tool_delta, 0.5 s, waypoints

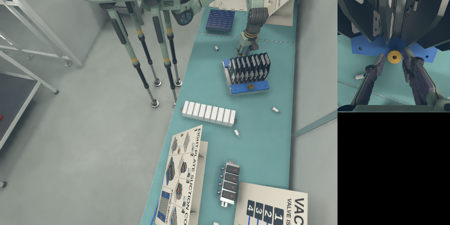R 316 859 701, -1 100 0, -98 -1 -21, 36. Base. Camera 947, -12 91 39, 99 13 0

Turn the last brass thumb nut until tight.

R502500510500500478497
